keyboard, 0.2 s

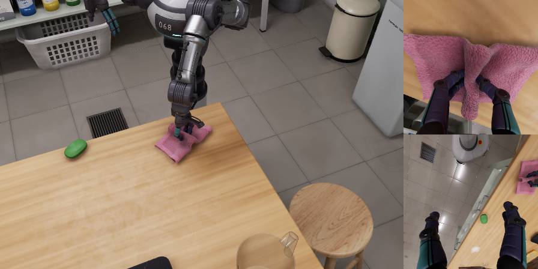R -272 706 1015, 0 100 0, 79 0 -62, 83, tips 0 -50 96, 8 49 97, -8 49 97. L -54 968 839, 0 100 0, -62 0 -78, 9, tips 0 11 97, 8 -10 98, -8 -9 98. Camera 1784, 0 75 66, 100 0 0

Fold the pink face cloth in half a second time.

L> x9 thumb 0 -12 -6 index 0 9 -4 middle 0 9 -4
